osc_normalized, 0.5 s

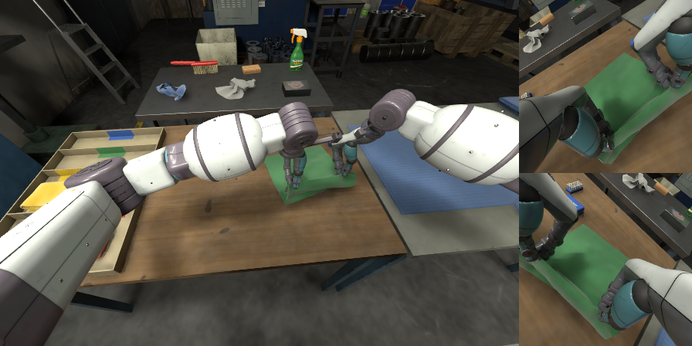R 621 -343 880, -36 -7 -93, 88 32 -36, 0, tips 21 46 154, 29 64 155, 6 61 154. L 590 -165 882, -36 -6 -93, -93 2 36, 0, tips 21 -42 154, 30 -61 154, 6 -61 154. Base. Head -6 50. Camera 205 -8 1407, 63 -6 -77, -10 -100 0

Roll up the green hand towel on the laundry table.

[-0.169, -0.036, 0.070, 0.053, -0.340, 0.002, 1.00, 0.000, 0.000, 0.000, 0.000, 0.000, 0.000, 0.000, 0.000, 0.000, -0.163, -0.032, 0.079, 0.054, -0.345, 0.009, 1.00, 0.000, 0.000, 0.000, 0.000, 0.000, 0.000, 0.000, 0.000, 0.000, 0.000, 0.000, 0.000, 0.000, 0.000]
